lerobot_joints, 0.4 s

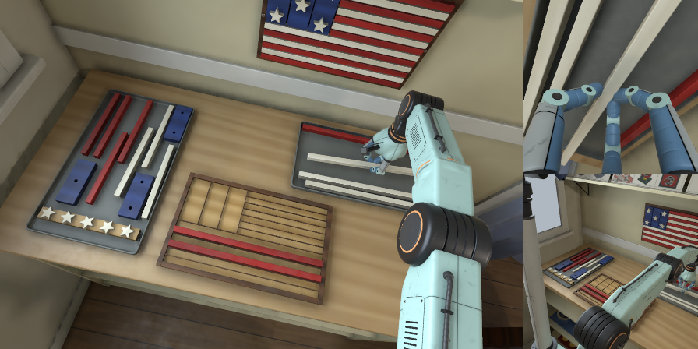R joints 8 73 30 0 72 -8, 700 -103 890, 0 -1 -100, 100 0 0, 10, tips 0 -19 146, 7 8 143, -6 8 143. Torso joints 319. Base. Camera 194 257 1647, 47 -3 -88, 13 -99 10
{"j1.pos": 8.2, "j2.pos": 73.5, "j3.pos": 30.2, "j4.pos": 0.3, "j5.pos": 72.3, "j6.pos": -8.1, "grip.pos": 7, "thumb_x.pos": 0.0, "thumb_y.pos": -19.3, "thumb_z.pos": 146.1, "index_x.pos": 7.2, "index_y.pos": 7.8, "index_z.pos": 142.7, "middle_x.pos": -6.0, "middle_y.pos": 7.8, "middle_z.pos": 142.5, "t1.pos": 319.5, "forward.pos": 0.0, "left.pos": 0.0, "turn_left.pos": 0.0}

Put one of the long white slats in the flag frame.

{"j1.pos": 7.9, "j2.pos": 70.6, "j3.pos": 35.0, "j4.pos": 0.3, "j5.pos": 70.3, "j6.pos": -7.8, "grip.pos": 0, "thumb_x.pos": 0.0, "thumb_y.pos": -8.0, "thumb_z.pos": 140.9, "index_x.pos": 3.1, "index_y.pos": 0.8, "index_z.pos": 138.6, "middle_x.pos": -2.0, "middle_y.pos": -0.2, "middle_z.pos": 138.5, "t1.pos": 319.6, "forward.pos": 0.2, "left.pos": 0.0, "turn_left.pos": 0.0}
